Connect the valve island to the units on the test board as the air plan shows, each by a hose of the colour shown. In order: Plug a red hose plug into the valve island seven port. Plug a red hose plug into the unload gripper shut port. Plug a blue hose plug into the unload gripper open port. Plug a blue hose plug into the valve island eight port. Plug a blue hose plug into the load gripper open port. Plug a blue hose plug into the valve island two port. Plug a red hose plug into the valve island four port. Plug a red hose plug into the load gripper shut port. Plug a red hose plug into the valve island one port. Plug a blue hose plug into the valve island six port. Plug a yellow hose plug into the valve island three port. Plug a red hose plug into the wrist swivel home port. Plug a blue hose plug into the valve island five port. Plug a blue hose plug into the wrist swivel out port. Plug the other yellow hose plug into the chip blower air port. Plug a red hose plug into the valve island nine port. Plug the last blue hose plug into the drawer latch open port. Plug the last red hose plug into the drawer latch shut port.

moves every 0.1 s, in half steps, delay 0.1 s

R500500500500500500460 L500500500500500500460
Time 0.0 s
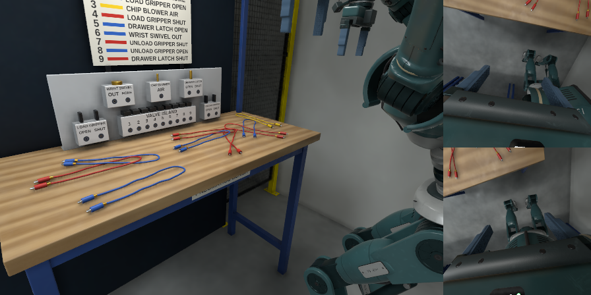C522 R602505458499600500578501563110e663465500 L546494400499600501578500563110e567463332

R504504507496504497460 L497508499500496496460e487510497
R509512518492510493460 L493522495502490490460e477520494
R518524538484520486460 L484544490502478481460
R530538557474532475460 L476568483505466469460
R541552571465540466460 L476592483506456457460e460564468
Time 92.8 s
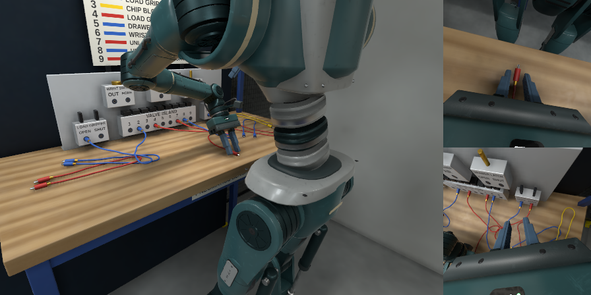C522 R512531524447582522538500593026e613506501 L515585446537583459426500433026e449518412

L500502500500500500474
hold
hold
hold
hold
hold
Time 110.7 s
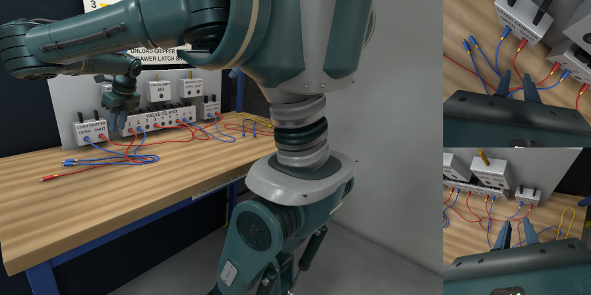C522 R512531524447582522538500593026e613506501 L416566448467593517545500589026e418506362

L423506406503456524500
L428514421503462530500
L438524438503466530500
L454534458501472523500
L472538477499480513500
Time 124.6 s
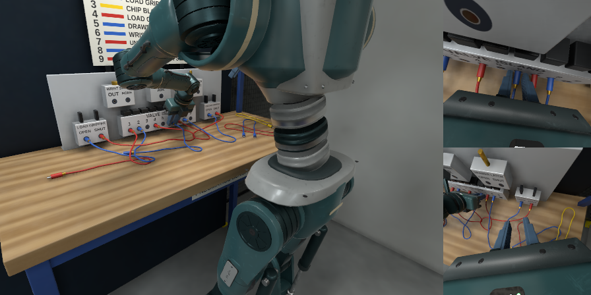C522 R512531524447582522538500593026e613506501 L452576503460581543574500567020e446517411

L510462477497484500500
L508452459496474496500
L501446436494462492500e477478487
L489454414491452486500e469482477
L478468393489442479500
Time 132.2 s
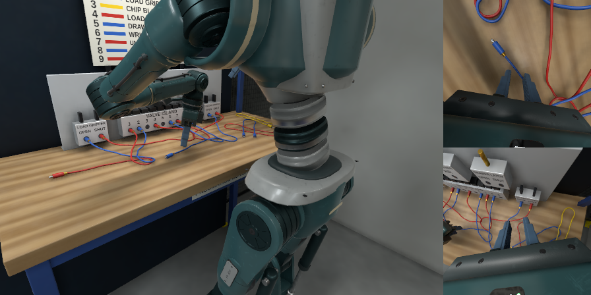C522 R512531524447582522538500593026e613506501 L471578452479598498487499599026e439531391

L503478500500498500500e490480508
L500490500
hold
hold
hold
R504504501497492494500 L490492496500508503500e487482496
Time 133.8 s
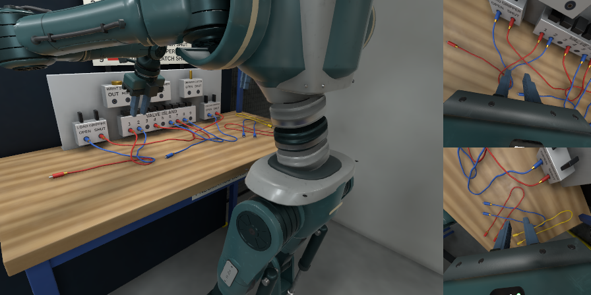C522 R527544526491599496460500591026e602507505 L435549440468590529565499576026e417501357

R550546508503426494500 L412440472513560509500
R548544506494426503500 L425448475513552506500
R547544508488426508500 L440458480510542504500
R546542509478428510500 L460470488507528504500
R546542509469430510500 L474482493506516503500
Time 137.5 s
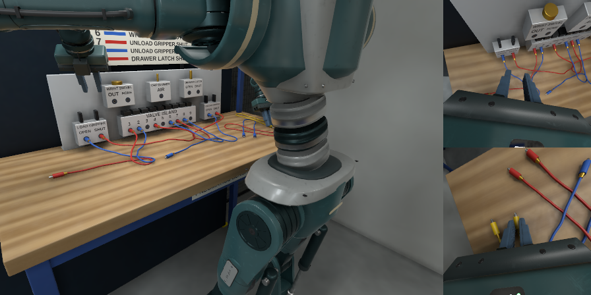C522 R560586528526586455413500451011e598516503 L410531432484582555596500528026e423492326

R496474502501510499500
R486460498503518500500
R467452489504528501500
R445450477507538504500
R422456464511548502500
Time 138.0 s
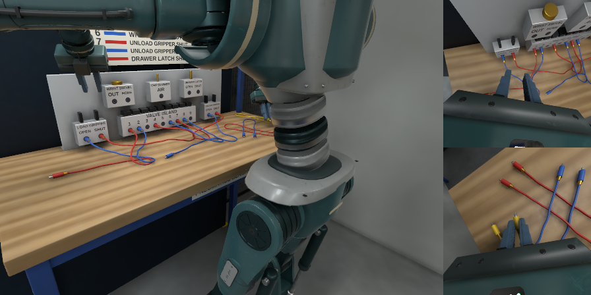C522 R554577526518587454406501466011e600513503 L410531432484582555596500528026e423492326

R404464454514558502500
R393474446517566502500e503498500
R390480443516568501500e492500503
R388482442514570499500
R390484443513572498500
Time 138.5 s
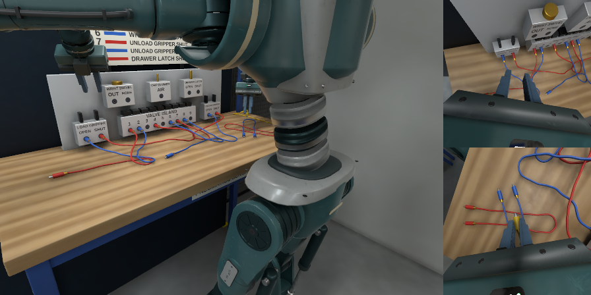C522 R527568513493593465403501522011e601512504 L410531432484582555596500528026e423492326

R390488443511574497500
R391490442507576495500
R391492442503576497500
R392492443500574500500
R391494442499574504500
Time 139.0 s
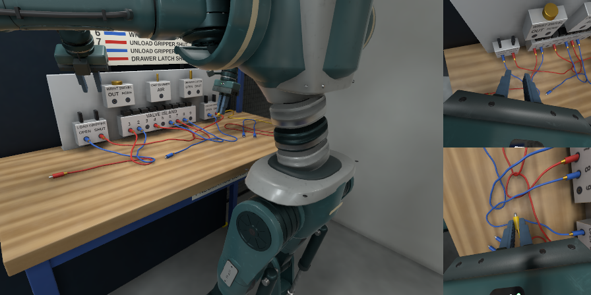C522 R500565499479596480434501575011e587518504 L410531432484582555596500528026e423492326

R391496442499574507500
R394500444498574511500
R394502447498574514500
R396506451499574518500
R396508457502574521500
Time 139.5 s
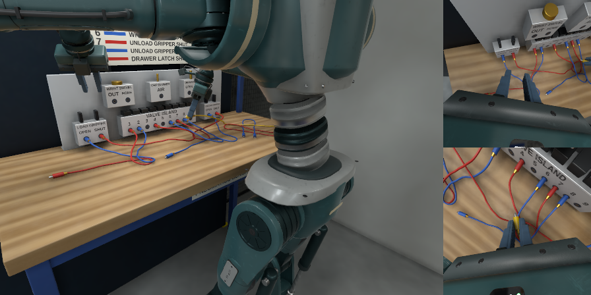C522 R468565482463593501503500600011e564527499 L410531432484582555596500528026e423492326

R402512462505570521500e411526443
R406518469508568521500e412522436
R418526483509562519500
R431538499509554514500
R445542513506540508500
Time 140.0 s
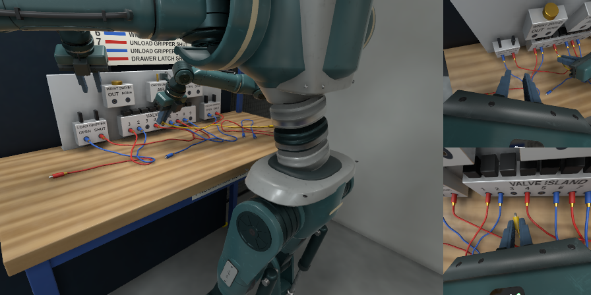C522 R443570474456584532560501580011e540534483 L410531432484582555596500528026e423492326

R461540522504526504500
R477530525501516501500
R487520520500508500500
R492510512
R497504506
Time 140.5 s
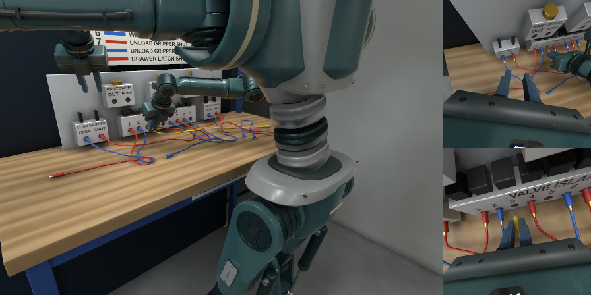C522 R435578479461582542574501568011e530534473 L410531432484582555596500528026e423492326

hold
hold
R499500501
hold
R500500500
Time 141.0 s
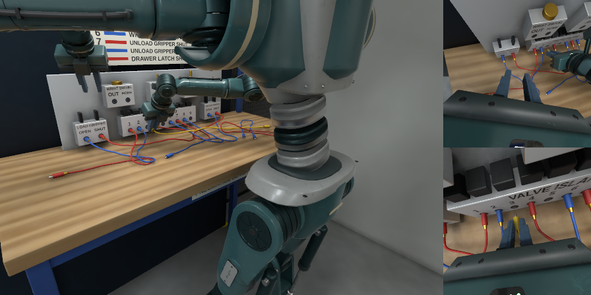C522 R435578479461582542574501568011e530534473 L410531432484582555596500528026e423492326

hold
hold
hold
hold
hold
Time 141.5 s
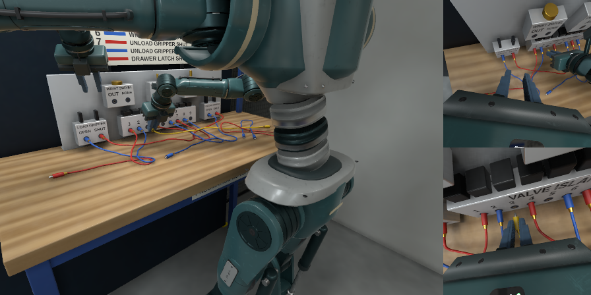C522 R435578479461582542574501568011e530534473 L410531432484582555596500528026e423492326

R499500504497502497500
R497498506493502493500
R495498506
R492498509
R491500513
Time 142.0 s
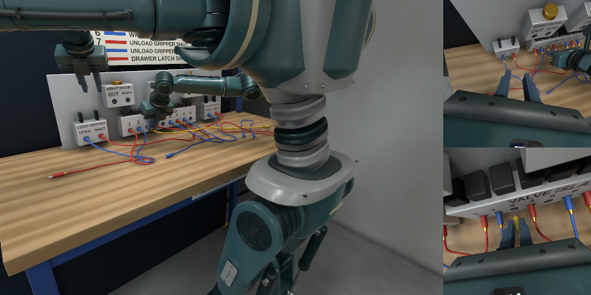C522 R434578480464585539574501567011e528533473 L410531432484582555596500528026e423492326

R489498515
R488500516501500501500
R487498523504502504500
R484498529
R482498532
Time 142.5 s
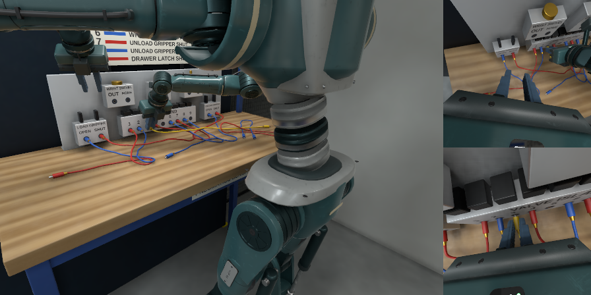C522 R432578483464585539574501567011e527531472 L410531431484582555596500528026e423492326

R484498529506502503500
R490498523
R495500512504500504500
R503500500501500501500
R503500497
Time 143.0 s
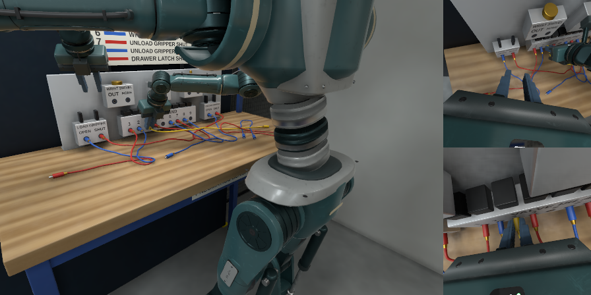C522 R431578484464585539574501567011e526531471 L410531431484582555596500528026e423492326

hold
hold
R501500499499500499515
hold
hold
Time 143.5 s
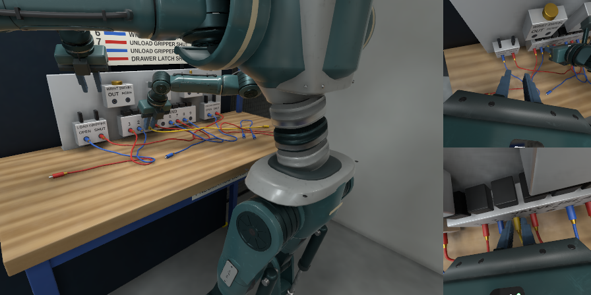C522 R431578484464585539574501567022e526531472 L410531432484582555596500528026e423492326

hold
R503496497 L499504499500496500500
R507488495e505494510 L497510494499488501500
R514478494500498500500 L494520486499474501500
R524464492500494500500 L489532476499456501500
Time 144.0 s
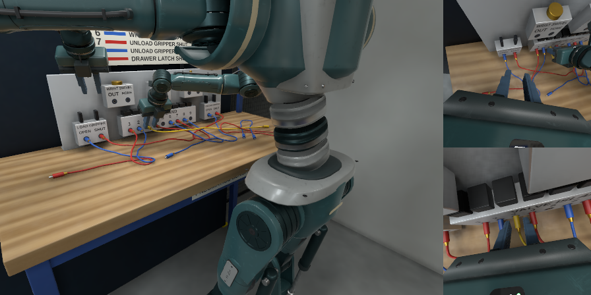C522 R432576483464585539574501567026e526531472 L409532431480582554594500534026e423492326

R541454497500490500500 L483544468499440501500
R560446511501488499500 L480550463499430501500
R579446532501486499500 L480552463500424503500
R594446548501486501500e591498572 L480554463500422503500
R605448560501486501500e604490573 L478556461499422501500e488522543
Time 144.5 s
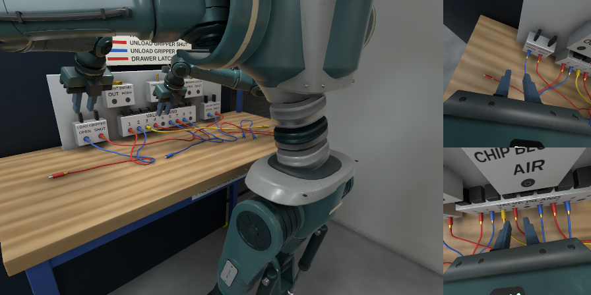C522 R447562486460584536567500575026e539531484 L404545422453582533558500582026e422496328

R606450564500484500500 L477554460499422501500
R608450563501484499500 L478554459497422503500
R608452563501484499500 L481556458497422503500
R608450563500484500500 L481556461500422503500
R606450564500484500500 L480556463500426503500
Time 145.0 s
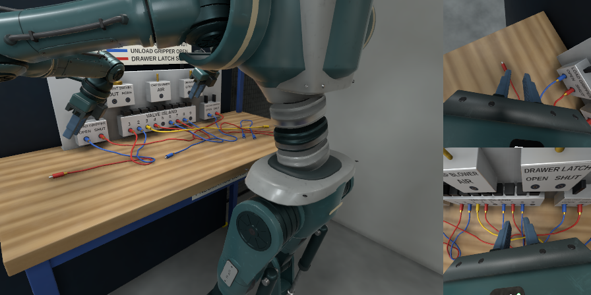C522 R476548503454583530555500584026e568527500 L398561412443582493488501599026e420504340

R606450564501482501500 L481556467499434501500e500526538
R606450564501482501500 L482552473499444501500
R599454558500486500500 L486540482500458503500
R585460550500488500500 L492530488501474501500
R563468538500490500500 L497520494500488500500
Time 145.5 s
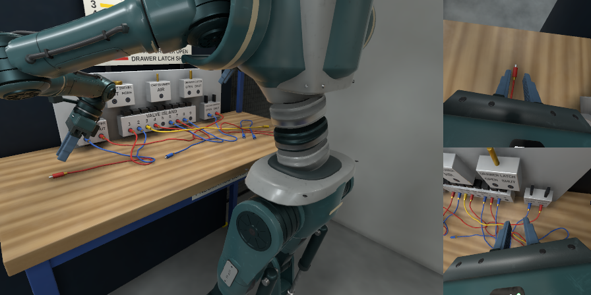C522 R504535519449582524542500591026e601515503 L394574405454582465440500580026e420512349

R539480525500494500500 L497508497500496500500
R522490515 L499502501
R510496507
hold
hold
